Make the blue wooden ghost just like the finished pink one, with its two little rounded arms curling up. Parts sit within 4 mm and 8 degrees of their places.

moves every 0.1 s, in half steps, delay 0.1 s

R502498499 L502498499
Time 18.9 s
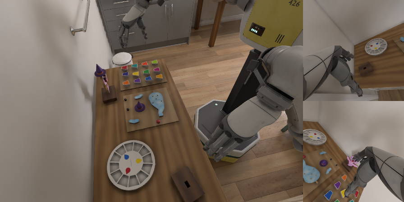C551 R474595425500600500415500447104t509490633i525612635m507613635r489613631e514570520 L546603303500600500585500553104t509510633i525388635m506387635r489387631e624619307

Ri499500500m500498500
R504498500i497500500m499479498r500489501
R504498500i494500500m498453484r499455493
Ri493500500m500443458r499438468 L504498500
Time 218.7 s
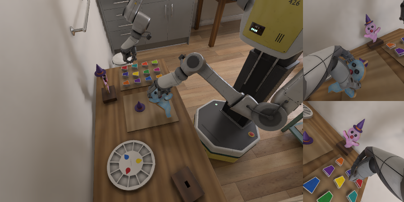C551 R459641448500600500411500454000t519545622i520556624m507549567r488547560e516533516 L500642383473596509590522537073t511494634i526406635m507404635r489454560e603628337

Rt501508497 L515478456510482520500t500468496e533518485
Rt501508497 L515478456510482520500t500468496
Rt501508497 L515478454510482520500t500468496
Rt501508497 L515480454510482520500t500468496
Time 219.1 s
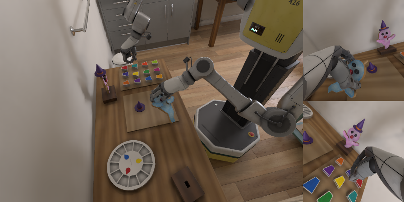C551 R459641448500600500411500454000t519545622i520556624m507549567r488547560e516533516 L502638373458590511580531550073t511494634i526406635m507404635r489454560e611633334

Rt501508497 L515480454510480520500t500468496
Rt501508497 L515478454510480520500t500468496e528516496
Rt501508497 L515478454510482520500t500468496
Rt501508497 L515480454508482521500t500468496
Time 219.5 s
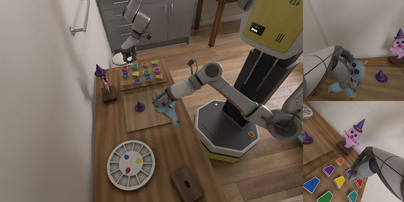C551 R459641448500600500411500454000t519545622i520556624m507549567r488547560e516533516 L504633364444582511568538563073t511494634i526406635m507404635r489454560e618637333

R505496496t501508497 L513478456508482521500t500468496
R505496492t501508497 L513480456510482520500t500468496m501515497
R509496484500498500500t501508497 L515484456510482520500t500469496
R512498474t501508497 L516488453510480520500t500468496e528514506
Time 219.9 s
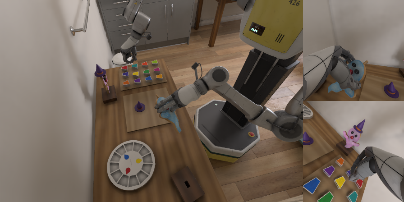C551 R459640447500600500411500454000t519545622i520556624m507549567r488547560e516533516 L506629354432573508553542574073t511494634i526406635m507404635r489454560e625641333

R514498463501496502500t501508497 L518490452510480520500t500468496i498515499m500515498
R516498453501496502500t501508497 L518490452510482520500t500468496
R518498451500496500500t501508497 L519492454510482520500t500468496
R516498451500496500500t501508497 L517492455510480520500t500468496e522516513
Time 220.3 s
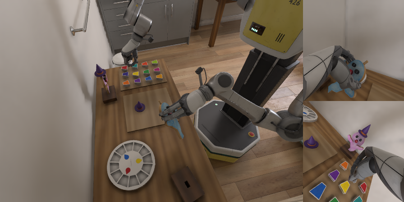C551 R462641439500600500412500452000t519545622i520556624m507549567r488547560e513533512 L509627344421562503537542583073t511494634i526406635m507404635r489454560e631644335

R515498449500496500500t501508497 L516492453508480521500t500468497
R519500448500496500500t501508497 L518494451508482521500t500468497
R518500446500496500500t501508497 L518494451510482522500t500468496
R516498447501494502500t501508497 L518494452510482522500t500468496e514510514
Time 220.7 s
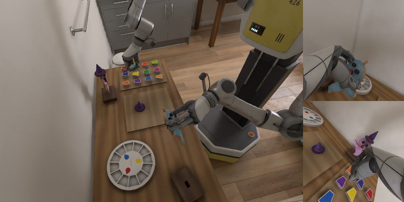C551 R465641429501600500414501449000t519545622i520556624m507549567r488547560e511534505 L511625334413550496519540589073t511494634i526406635m507405635r489454560e636648338

R515498449t501508497 L518494452510480520500t500468496
R514500448498496501500t501508497 L519494450510480520500t500468496
R514502448498496501500t501508497e488504451 L518494452510482520500t500468496
R512502448500496500500t501508497 L515494456510482520500t500468496e499504509
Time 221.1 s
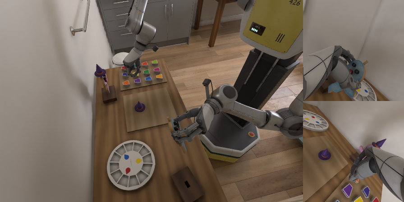C551 R467641418500600500416500446000t519545622i520556624m507549567r488547560e508535497 L515624323408537487501535594073t511494634i526406635m507405635r489454560e639650341

R512502446500496500500t501508497 L515492454510480520500t500468496
R512504446t501508497 L514492452510480520500t500468496
R512508448501498502500t501508497 L515494454510482520500t500468496
R512506448501496502500t501508497 L516494453508482521500t500468496
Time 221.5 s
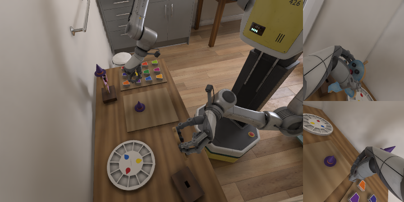C551 R469643407500600500417500445000t519545622i520556624m507549567r488547560e506536487 L517622313406526476484527595073t511494634i526406635m507405635r489454560e640651344

R514506446t501508497 L519496448510480520500t500468496e492498501
R512504448500496500500t501508497 L521500443510480520500t500468496
R512504448t501508497 L523504438510480520500t500468496
R512504448498496501500t501508497 L525508437510482520500t500468496
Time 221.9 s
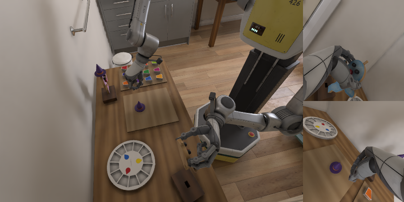C551 R471644395500600501418501442000t519545622i520556624m507549567r488547560e504538478 L521621301407514465467517593073t511494634i526406635m507405635r489454560e639651345

R512506453t501508497 L525510441510482520500t500468496
R508504460498498501500t501508497 L522514451508484516500t499468496
R508502469500498500500t501508497 L516512464504488511500t499468496e496496491
R506500476t501508497 L512510476502494506500t499468496
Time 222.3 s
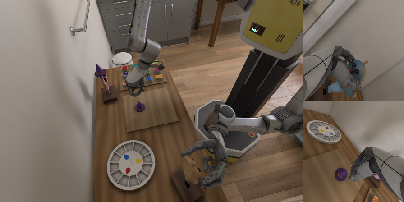C551 R473646386500600500419500441000t519545622i520556624m507549567r488547560e504541470 L525624289411505455455506589073t511494634i526406635m507405635r489454560e639651345

R505498485t501508497 L508506486t499468496
Rt501508497 L504502494t499468496
Rt501508497 Lt499468496
R503498501t501508497 L503496501t499468496
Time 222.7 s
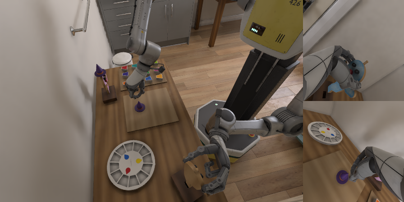C551 R473646383500600500420500440000t519545622i520556624m507549567r488547560e504542467 L526625286411504454454505589073t511494634i526406635m507405635r489454560e639651344

Rt501508497 Lt499468496
Rt501508497 Lt499468496
Rt501508497 Lt499468496
Rt501508497 Lt499468496
R501498502t501508497 Lt499468496
Rt501508497 Lt499468496
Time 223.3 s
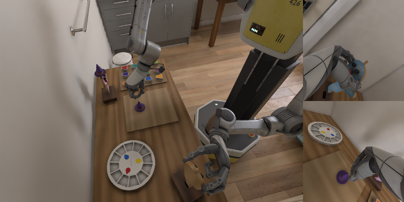C551 R473646383500600500420500440000t519545622i520556624m507549567r488547560e504542467 L526625286412504454454505589073t511494634i526406635m507405635r489454560e639651344

Rt501508497 Lt499468496
Rt501508497 Lt499468496
Rt501508497 Lt499468496
Rt501508497 L503500501t499468496
Rt501508497 L501502504t499468496
Rt501508497 L501504504t499468496
Rt501508497 L502508506501500502500t499468496
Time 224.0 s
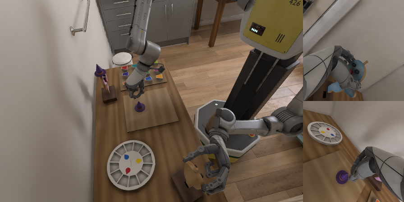C551 R473646383500600500420500440000t519545622i520556624m507549567r488547560e504542467 L526625286411504454454505589073t511494634i526406635m507405635r489454560e639651344

Rt501508497 L502510506t499468496
Rt501508497 L501512508t499468496
Rt501508497 L502512506t499468496
Rt501508497 L503510503t499468496
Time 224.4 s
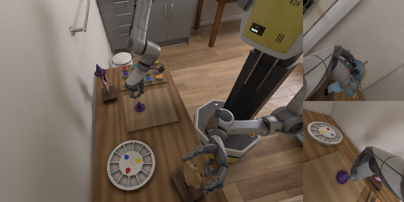C551 R473646383500600500420500440000t519545622i520556624m507549567r488547560e504542467 L526628287411503454454504589073t511494634i526406635m507405635r489454560e640652345

Rt501508497 L503506501t499468496
Rt501508497 L503504501t499468496
Rt501508497 Lt499468496
Rt501508497 Lt499468496i499515500
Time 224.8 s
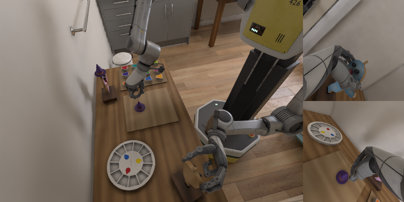C551 R473646383500600500420500440000t519545622i520556624m507549567r488547560e504542467 L526630288411503454454504589073t511494634i526406635m507405635r489454560e640652345

Rt501508497 Lt499468496
Rt501508497 Lt499468496
Rt501508497 Lt499469496i498515499
Rt501508497 L502500499t499469496
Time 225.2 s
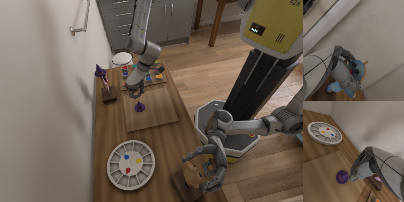C551 R473646383500600500420500440000t519545622i520556624m507549567r488547560e504542467 L526630288411503454454504589073t511494634i526406636m508404635r489454560e640652345

Rt501508497 Lt499468496
Rt501508497 L502502499t499468496
Rt501508497 L502502499t500468496
Rt501508497 L502502499t500468496
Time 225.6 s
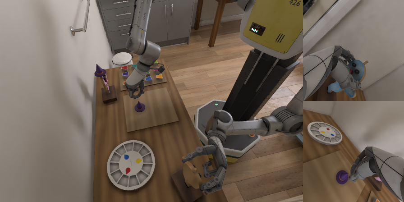C551 R473646383500600500420500440000t519545622i520556624m507549567r488547560e504542467 L526631288411503454454504589073t511494634i526406635m508404635r489454560e640652345

Rt501508497 L502502499t500468496
Rt501508497 L503504501t500468496
Rt501508497 L501504502t500468496
Rt501508497 L501504502t500468496
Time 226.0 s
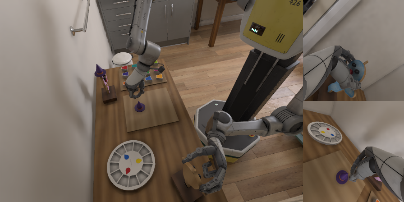C551 R473646383500600500420500440000t519545622i520556624m507549567r488547560e504542467 L526632287411503454454504589073t511494634i526406635m508404635r489454560e641652345

Rt501508497 L503504501t500468496
Rt501508497 L504504500t500469496
Rt501508497 L502504499t500469496
Rt501508497 L502506499t500468496
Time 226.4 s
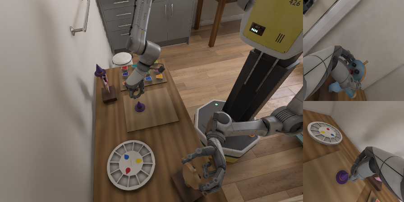C551 R473646383500600500420500440000t519545622i520556624m507549567r488547560e504542467 L526633287411503454454504589073t511494634i526406635m508405635r489454560e641652346

Rt501508497 L503506501t500468496
Rt501508497 L503506501t500468496e494502513
Rt501508497 L503506501t500469496
Rt501508497 L503504501t500469496e491504521
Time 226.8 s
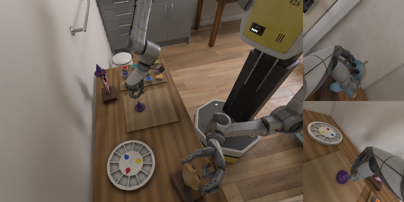C551 R473646383500600500420500440000t519545622i520556624m507549567r488547560e504542467 L526635287411503454454504589073t511494634i526406635m508404635r489454560e641652347

Rt501508497 L503504501t500469496e491506523
Rt501508497 L503506501t500468496e490506525
Rt501508497 L503506501t500469496e490504525
Rt501508497 L502504499t500469496e490502523
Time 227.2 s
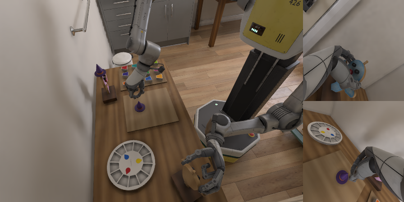C551 R473646383500600500420500440000t519545622i520556624m507549567r488547560e504542467 L526636287411503454454504589073t511494634i526406635m508404635r489454560e640654351

Rt501508497 L503504501t500469496
Rt501508497 L504502500t500469496e491502516
Rt501508497 L503504501t500469496
Rt501508497 Lt500469496e492500512
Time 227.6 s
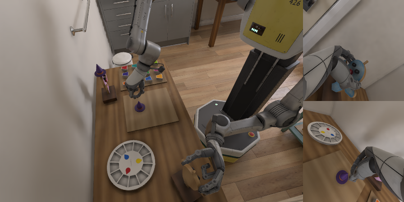C551 R473646383500600500420500440000t519545622i520556624m507549567r488547560e504542467 L526637288411503454454504589073t511494634i527406635m508404635r489454560e639654356

Rt501508497 L502498499t500469496e497498497
Rt501508497 Lt500469497
Rt501508497 Lt500469497
Rt501508497 Lt501469496
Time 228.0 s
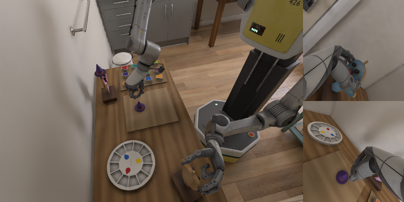C551 R473646383500600500420500440000t519545622i520556624m507549567r488547560e504542467 L526637287411503454454504589073t511494634i527406635m508404635r489454560e639655356

Rt501508497 Lt501469496
Rt501508497 Lt501469496
Rt501508497 Lt501469497
Rt501508497 L502502499t501469497
Rt501508497 Lt501469496
Rt501508497 L502504499t501469496
Rt501508497 Lt501469496
Rt501508497 Lt501469497
Rt501508497 L504506499t501469497
Rt501508497 Lt501469497
Rt501508497 Lt501469496
Rt501508497 Lt501469496
Rt501508497 Lt501469496i497515499
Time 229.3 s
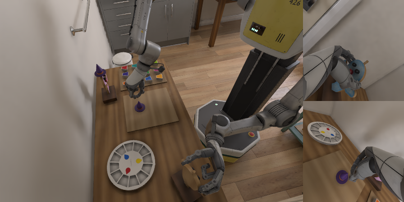C551 R473646383500600500420500440000t519545622i520556624m507549567r488547560e504542467 L526637287411503454454504589073t511494634i527405635m508404635r489454560e639654356

Rt501508497 Lt502469497
Rt501508497 Lt502469497
Rt501508497 Lt502469497
Rt501508497 Lt502469497
Rt501508497 Lt503462494i497519499m499519497
Rt501508497 L502508499t503456491i497522498m499522496
Rt501508497 Lt504455491i497523498
Rt501508497 L502510499t504455491m499523496
Rt501508497 Lt504455491
Rt501508497 Lt504455491
Rt501508497 L504510499t504455491
Rt501508497 Lt504455491
Rt501508497 L504512499t504455491
Rt501508497 Lt504455491
Rt501508497 Lt504455491
Rt501508497 Lt504455491
Rt501508497 Lt505455491i496524498
Rt501508497 Lt505455491
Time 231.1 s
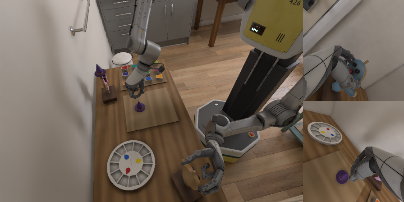C551 R473646383500600500420500440000t519545622i520556624m507549567r488547560e504542467 L526637288411502454454504589072t511493634i527405635m509404635r489454560e639654356

Rt501508497 Lt505455491
Rt501508497 Lt505455491
Rt501508497 Lt505455491
Rt501508497 Lt503468496i497517499m499516498e471504575
Rt501508497 L501510497t501491500i499505500m500505500
Rt501508497 L503510501t500501500i501500500m501500500
Rt501508497 L504502499i500500501m500499500e502500489
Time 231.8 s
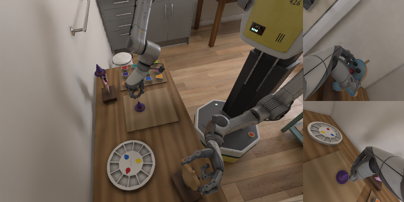C551 R473646384500600500420500440000t519545622i520556624m507549567r488547560e504542467 L526638288411503454454504589074t511494634i527404635m509404635r489454560e636655366

Rt501508497 L504498499i499500500m500498500
Rt501508497 L504496499t500500499i499500500e503498480
Rt501508497 L503496501t500502500i500497500m500496500
Rt501508497 L507494502t499507500i500493500m499493500r500501504e507498480
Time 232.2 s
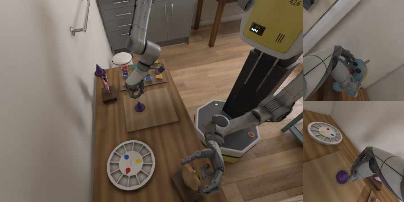C551 R473646383500600500420500440000t519545622i520556624m507549567r488547560e504542467 L526638287411503454454504589077t511496633i527403635m509402635r489454560e636655364

Rt501508497 L513494506t498510500i499491500m499491500r500503507
Rt501508497 L519492510t499509500i499491500m498490500r500503507e515502494
Rt501508497 L524492512t499504500i499495500m499494500r500501506
Rt501508497 L534494515i499500500m499498500r500500504e528508496
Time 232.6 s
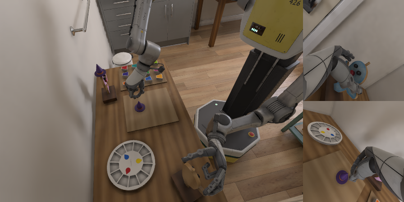C551 R473646383500600500420500440000t519545622i520556624m507549567r488547560e504542467 L529637289411503454454504589100t509507634i526391636m507391636r489457567e639656363

Rt501508497 L540494521t500499500m500501500e540508491
Rt501508497 L550496524t500499500m500502500
Rt501508497 L555496526t500499500r500500501
Rt501508497 L558498529e550510519
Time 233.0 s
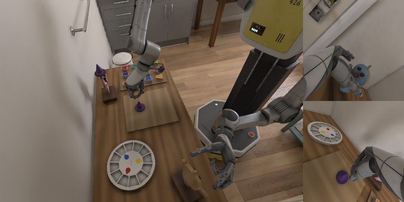C551 R473646383500600500420500440000t519545622i520556624m507549567r488547560e504542467 L538636293412504454454504589098t509506634i526392636m507391635r489457571e648658363

Rt501508497 L556498530e555508503
Rt501508497 L556500528e558504489
Rt501508497 L552500523
Rt501508497 L544500520
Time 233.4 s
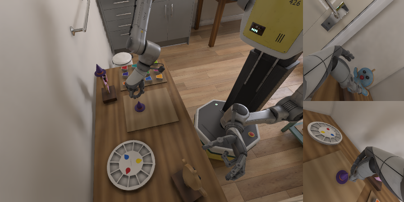C551 R473646383500600500420500440000t519545622i520556624m507549567r488547560e504542467 L549636300411504454454504589097t509505634i526392636m507392636r489457571e660659365

Rt501508497 L534498517
Rt501508497 L524496512
Rt501508497 L515498507
Rt501508497 L508498503
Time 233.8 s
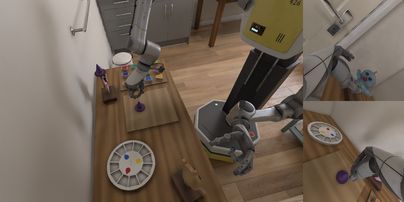C551 R473646383500600500420500440000t519545622i520556624m507549567r488547560e504542467 L555636303411504454454504589097t509505634i526392636m507392636r489457571e667660368

Rt501508497
Rt501508497
Rt501508497
Rt501507497
Rt500503501i500499502m500498506
Rt496484511i498522513m499496525r501499502
Rt493468514i500539513m498520555r501498505
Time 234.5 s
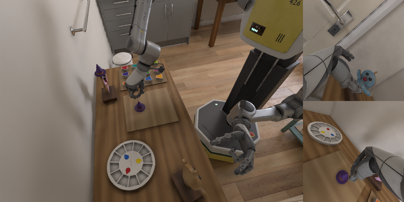C551 R473646383500600500420500440000t519544623i520556625m507548569r488547560e504542467 L556636303411503454454504589097t509505634i526392636m507392636r489457571e668660368

Rt492454508i505547506m499552557r500499506
Ri506529499m500564536r500499506
Rt497480497i505514497m502543510r500499506
Rt498489497i502506498m501520500
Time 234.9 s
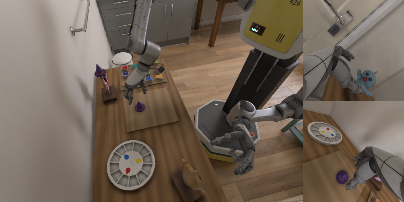C551 R473646383500600500420500440082t510501636i523606637m506593635r489545567e504542467 L556636303411503454454504589097t509505634i526392636m507392636r489457571e668660368

Rm501506500
Rt500501500i501505499m500496501r500499501 Lt500498500i500501500m500502500
Rt501507500i501500499m500491500 L500494500t501495500i500504500m500505500
Rt502510501i500495500m500489500 L496490500i500504500
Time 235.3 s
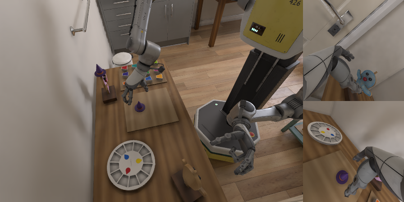C551 R473646383500600500420500440102t509491633i525609636m507611635r489544571e504542467 L556636303411503454454504589096t510505634i526393636m507392635r489457571e668660368

Rt502510500i500491500m500489500 L492484497501500502500t501496500i500504500m500505500
Rt502510500i500491499m500489500 L489478493501500504500t501495500i500504500m500505500e478500487
Rt502510500i500491499m500489500 L485470493501500504500t501495500i500504500m500505500
Rt502510500i500491500m500490500 L482466492501500504500t501495500i500504500m500505500
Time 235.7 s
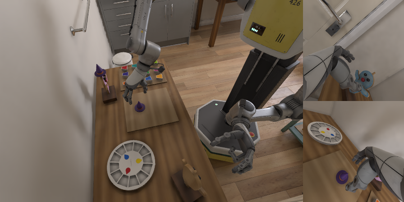C551 R473646383500600500420500440076t511505634i526599636m507596635r489543571e504542467 L554633302411503454454503589084t511498634i525398636m507399635r489457571e665660368

R503500501t502510500i500490500m500495500 L480466493t501495500i500504500m500505500
R503504501t501504500i500495500m500495500 L478466493501500504500t501495500i500504500m500505500
R504508499t500503500i500495500 L478466493501500504500t501495500i500504500m500505500
R504510499t500499500i500499500m500499500 L479468491501500504500t501496500i500504500m500505500
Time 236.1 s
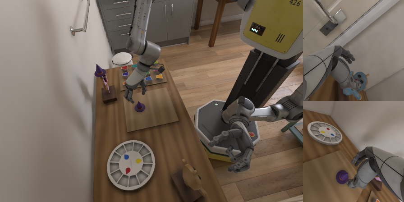C551 R473646383500600500420500440055t513516634i525588635m507586635r489543571e504542467 L549626300411501454454501589071t512492634i525404636m507406635r489457571e659659366

R504514500t500508499i500495500m500496499r500501498 L477472490t501496500i500504500m500505500
R504516500t500501500i500498500m500499500r500501500 L474476488501500502500t501496500i500504500m500505500
R503516501t500504500i500497500m500497500 L470478488t501496500i500504500m500505500e461490481
R501516502t500498500i500499500m500501500r500500501 L469482486t501496501i500504500m500505500
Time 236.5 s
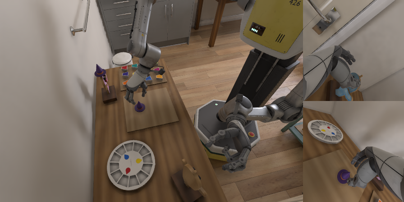C551 R473650383500600500420500440047t514520634i525584635m507582635r489544570e504544466 L544621298411500454454500589060t512487634i525409636m507412636r489457571e651658364

R503518501i501500500 L468484484t501496501i500505500m500505500
R503518501t500498500i500501500m500502500 L468484484t501496500i500505500m500505500
R503516501 L466484485t501496500i500505500m500505500
R503516501 L466486485t501496500i500505500m500505500
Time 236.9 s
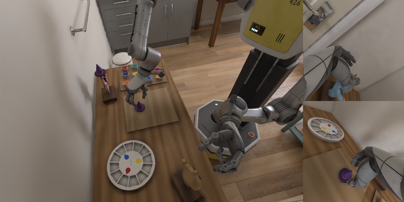C551 R473654383500600500420501440049t513518634i526584635m507583635r489544571e503547465 L536617295411499454454500589049t513482634i525415636m507419636r489457571e643656361

R504518500 L468490484t501496500i500506500m500505500
R504518500 L470494484t501496500i500506500m500505500e468488478
R504516500 L475500484t501495500i500506500m500505500
R504512499 L480502486t501495500i500506500m500506500
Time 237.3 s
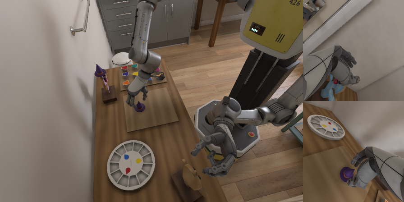C551 R473658383500600500420500440049t513518634i525584635m507584635r489544571e503550464 L529616291411499454454500589037t514477634i525422636m507425636r489457571e636654357

R503506501 L486502490t501495500i500506500m500506500
R503504501501498502500 L492502495t501495500i500506500m500506500
L497500499t501495500i500506500m500506500
Lt501495500i500506500m500506500
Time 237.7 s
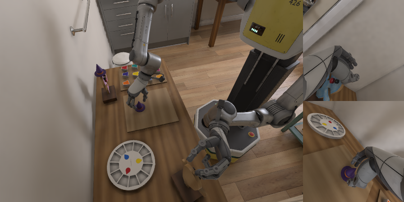C551 R473660383500600500420500440049t513518634i525584635m507584635r489544571e503552463 L525616289411499454454500589023t515471634i525430636m507433636r489457571e633653355

Lt501495500i500506500m500506500
Lt501495500i500506500m500506500
Lt501495500i500507500m500506500
Lt501495500i500507499m500505499
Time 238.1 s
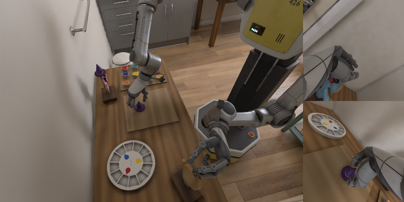C551 R473660383500600501420500440049t513518634i525584635m507584635r489544571e503552463 L525616289411500454454500589009t516464634i525437636m507441636r489457571e633653355

Lt501495500i500506499
Lt501495500m500501500
L503500501t501495500
Lt500499500
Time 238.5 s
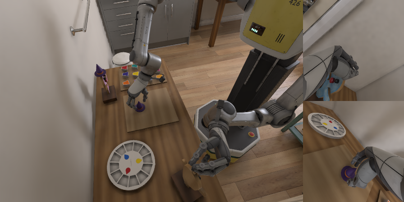C551 R473660383500600501420500440049t513518634i525584635m507584635r489544571e503552463 L525616289411500454454500589000t517458634i526445635m507445635r489457571e633653355

L503498501t501492497i499505499m500504498r500500499
Lt502482492i498509496m499509495r500500497
L502500499t503473488i496514494m498512493r500500497
L504502499t503474488m499511493r500500497
